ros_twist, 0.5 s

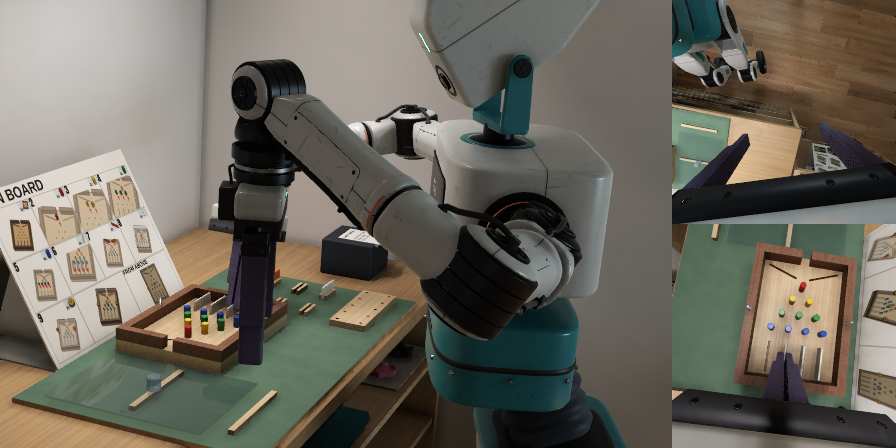R 447 -359 51, 10 24 -97, 94 -35 1, 3. L 359 362 289, 0 0 -100, 0 100 0, 128. Base. Camera 280 1494 733, 0 -96 -27, -100 -2 7

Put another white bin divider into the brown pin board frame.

right_twist: {linear: {x: 0.000, y: 0.000, z: 0.000}, angular: {x: 0.01, y: 0.00, z: 0.00}}
right_gripper: {position: 0.015}
left_twist: {linear: {x: 0.000, y: 0.000, z: 0.000}, angular: {x: 0.00, y: 0.00, z: 0.00}}
left_gripper: {position: 0.128}
cmd_vel: {linear: {x: 0.000, y: 0.000}, angular: {z: 0.000}}
